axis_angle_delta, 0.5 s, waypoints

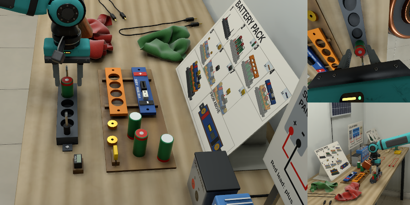R 594 77 74, -1 0 -100, -100 -4 1, 46. Camera 648 -741 719, 17 74 -65, 99 -13 11

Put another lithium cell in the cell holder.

position: 7.3 -6.1 8.4; rotation: 0.88 0.39 -0.27 0.1
